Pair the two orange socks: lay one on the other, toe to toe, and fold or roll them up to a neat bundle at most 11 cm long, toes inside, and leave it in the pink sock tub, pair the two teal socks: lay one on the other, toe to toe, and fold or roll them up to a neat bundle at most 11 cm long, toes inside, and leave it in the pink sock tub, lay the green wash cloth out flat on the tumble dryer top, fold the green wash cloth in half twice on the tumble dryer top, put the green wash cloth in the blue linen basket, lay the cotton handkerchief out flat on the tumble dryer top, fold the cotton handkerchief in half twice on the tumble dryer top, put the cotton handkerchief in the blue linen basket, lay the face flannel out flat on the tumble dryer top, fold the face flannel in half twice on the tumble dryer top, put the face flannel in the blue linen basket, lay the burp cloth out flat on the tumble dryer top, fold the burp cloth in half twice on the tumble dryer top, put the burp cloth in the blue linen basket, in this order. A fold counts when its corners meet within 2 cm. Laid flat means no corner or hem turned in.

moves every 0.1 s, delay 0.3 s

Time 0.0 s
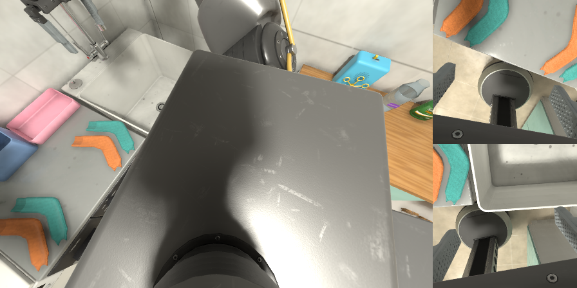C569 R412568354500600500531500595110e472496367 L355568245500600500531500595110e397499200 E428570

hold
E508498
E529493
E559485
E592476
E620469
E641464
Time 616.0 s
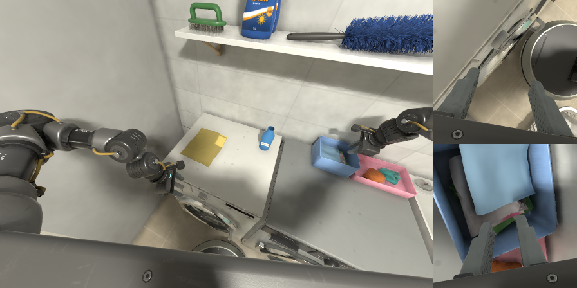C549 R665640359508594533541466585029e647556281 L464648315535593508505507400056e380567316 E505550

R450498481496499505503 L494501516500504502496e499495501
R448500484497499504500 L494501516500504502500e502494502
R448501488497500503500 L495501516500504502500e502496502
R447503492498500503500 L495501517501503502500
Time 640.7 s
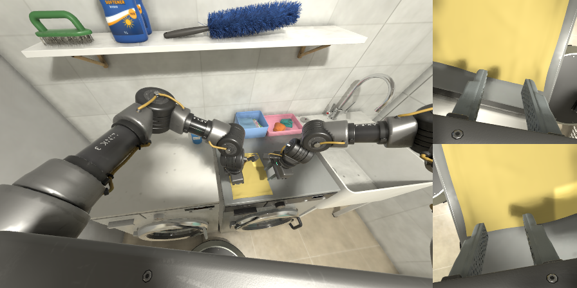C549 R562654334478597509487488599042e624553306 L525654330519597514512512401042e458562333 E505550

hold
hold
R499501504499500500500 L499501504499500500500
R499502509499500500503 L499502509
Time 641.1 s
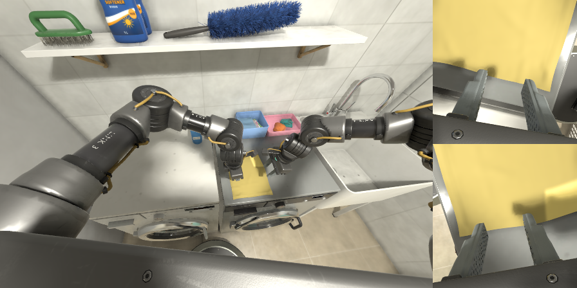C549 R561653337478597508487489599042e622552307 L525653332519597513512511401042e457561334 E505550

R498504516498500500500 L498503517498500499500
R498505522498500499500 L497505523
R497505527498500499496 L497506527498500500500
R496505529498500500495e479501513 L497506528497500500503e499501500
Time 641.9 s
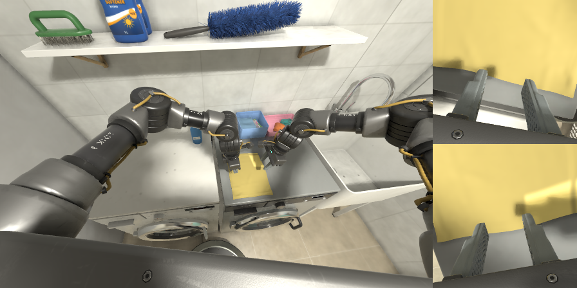C549 R560656349478598504487494599040e614554312 L524656345519598509512506401042e455562334 E505550

R496509527497500499500 L498509528497500499500
R498511527496501499500 L497509527496499499500
R498513525496501499500 L497512525496500500500
R497516524497500500500 L497516524497500500500
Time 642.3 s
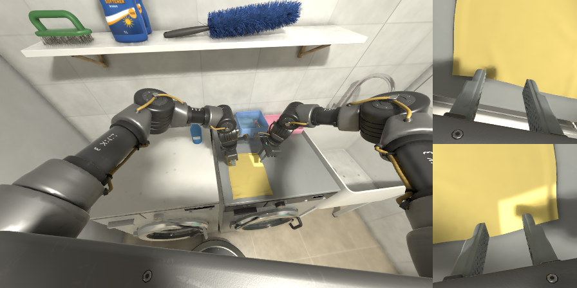C549 R559658361479598499487499599040e602556318 L522659356520598504512502401042e457564333 E505550

R498519521498500500500 L498519521498500500500
R498519518498500499500 L498519518498499500500
R498515512 L498515512
R498510506 L500510506500500499500
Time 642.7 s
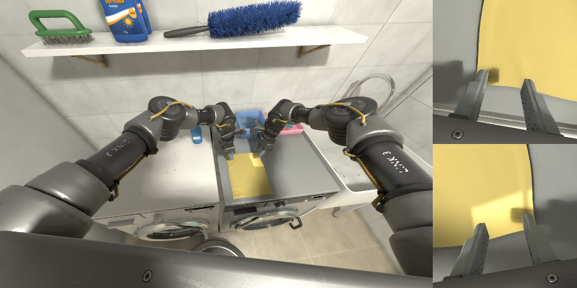C549 R558664372479598493488505599040e586564322 L521664367521598498512496401040e466569330 E505550

R501506502 L499506502
R501505500 L501504501
R501506501500500500500 L500506501
R500507501 L500508500
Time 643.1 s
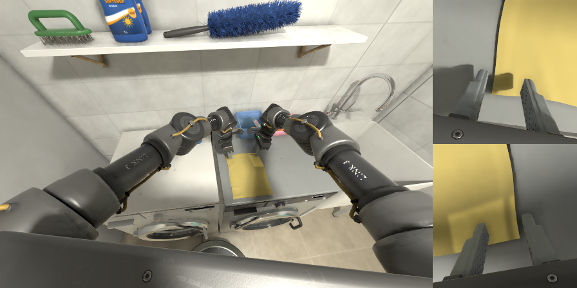C550 R557670377480598491487507599040e570575322 L520670372521598496512493401040e477577323 E505550

R499508500 L500508500
R500508500 L499508500e502506497
R500506500 L500506499e500503500
R500504500 L500504500e499501501
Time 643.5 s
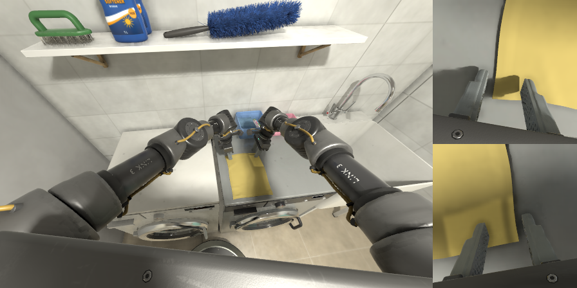C549 R557673377480598490487507599040e567578321 L521673373522598496512493401040e479580322 E505550

Le499501500
R500501500
hold
hold
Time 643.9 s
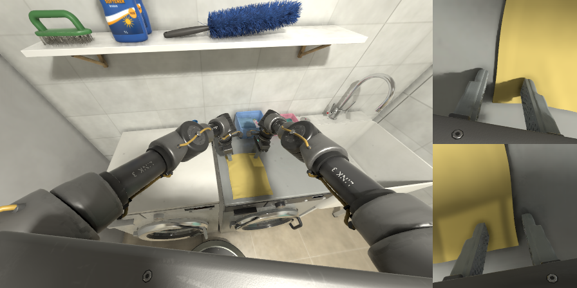C549 R557675377480598491487507599040e566581320 L520675373521598496513493401040e479582321 E505550

R500501499500500500497 L500500500500500500497
R500501498 L500500499
R500501497 L500500498
R500501497500500500497 L501500498500500500497
R501500497 L501500497
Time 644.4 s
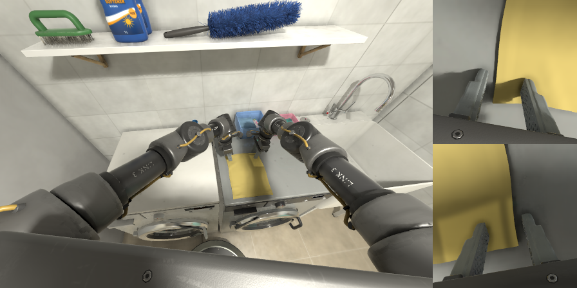C549 R557676377480598491487507599040e566581321 L521675373522598496512493401039e479582321 E505550

R501500496499500500497 L501500497500500500497
R501500497 L500500497
R500500497500500500497 L500500497500500500497
R500500497 L500500498
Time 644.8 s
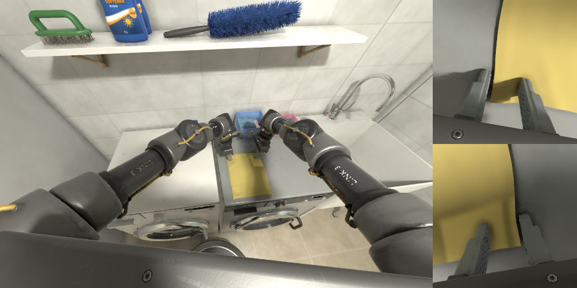C549 R557676376480598491487507599034e568580321 L521675372522598496512493401033e478581322 E505550

R500500498500500500497 L500500498500500500497
R500500498 L500500497
R500500498500500500497 L500500497500500500497
R501500497
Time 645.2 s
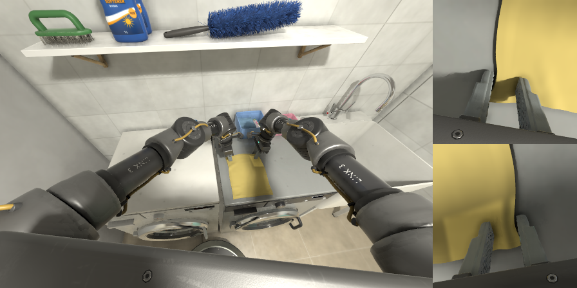C549 R557675375480598491487507599028e570578321 L521675371522598496513493401028e477580323 E505550

R501500497500500500497 L500500498500500500497
R501500498 L500500497
R500500498500500500497 L500500498500500500497
L500500499
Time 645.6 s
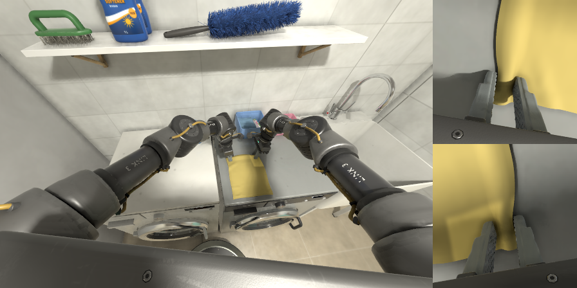C549 R557675374480598490487507599022e572577321 L521675370522598496512493401021e475579324 E505550

R500500499500500500497 L500500499500500500497
hold
R500500500500500500497 L500500500500500500497
hold
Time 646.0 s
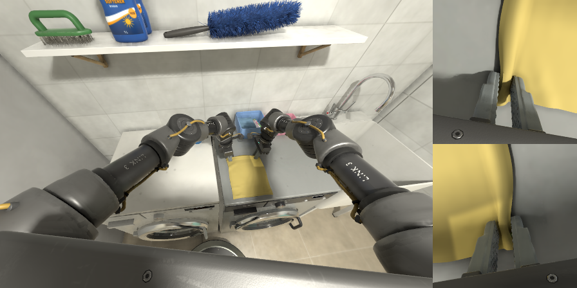C549 R557675373480598491488507599016e573577322 L521675369522598496513493401016e474578325 E505550

R499500500500500500497 L500500500500500500497
hold
hold
hold
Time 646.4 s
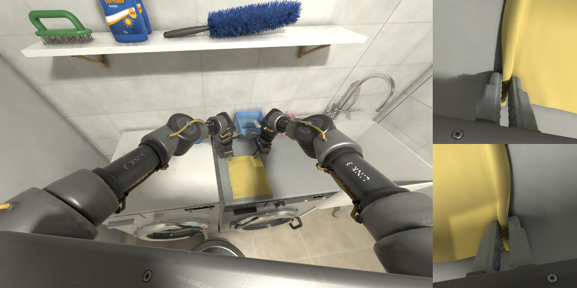C549 R557675373480598491488507599011e573576322 L521675369522598496512493401010e474578325 E505550

R500498500 L500497500
R501494499501500500500 L500493499501500501500
R501487497503500501500 L500487497503500501500
R501481495504500501500 L501482495504500500500
R501479492505500501500 L501479493505500500500e476477514
